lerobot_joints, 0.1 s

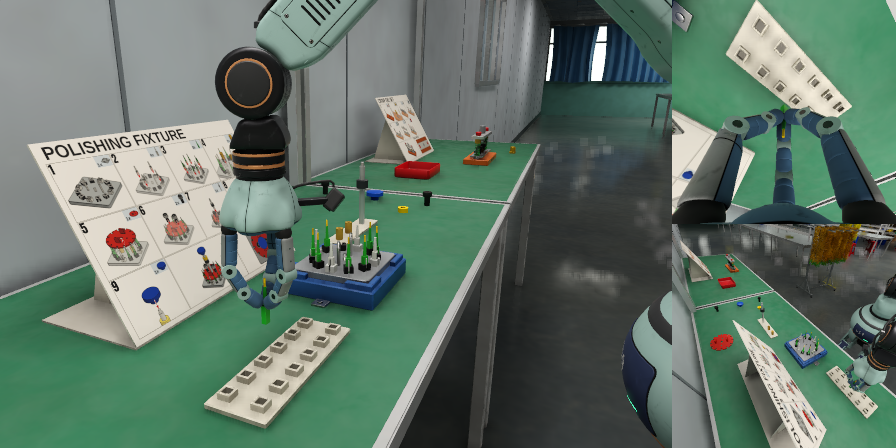R joints -19 32 95 -4 45 -79, 480 177 90, 0 1 -100, -19 98 0, 2, tips 0 -9 146, 8 4 146, -8 5 146. Torso joints 255. Base. Camera 174 649 347, 39 -88 -29, -91 -41 0
{"j1.pos": -19.4, "j2.pos": 31.7, "j3.pos": 95.3, "j4.pos": -3.8, "j5.pos": 44.5, "j6.pos": -79.2, "grip.pos": 2, "thumb_x.pos": 0.0, "thumb_y.pos": -9.2, "thumb_z.pos": 146.3, "index_x.pos": 7.9, "index_y.pos": 4.3, "index_z.pos": 146.4, "middle_x.pos": -8.1, "middle_y.pos": 4.5, "middle_z.pos": 146.3, "t1.pos": 255.0, "forward.pos": 0.0, "left.pos": 0.0, "turn_left.pos": 0.0}

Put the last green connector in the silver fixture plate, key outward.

{"j1.pos": -14.1, "j2.pos": 29.4, "j3.pos": 97.1, "j4.pos": -2.8, "j5.pos": 45.0, "j6.pos": -77.2, "grip.pos": 0, "thumb_x.pos": 0.0, "thumb_y.pos": -7.7, "thumb_z.pos": 145.5, "index_x.pos": 4.0, "index_y.pos": 2.4, "index_z.pos": 144.5, "middle_x.pos": -4.3, "middle_y.pos": 2.6, "middle_z.pos": 144.5, "t1.pos": 255.0, "forward.pos": 0.0, "left.pos": 0.0, "turn_left.pos": 0.0}
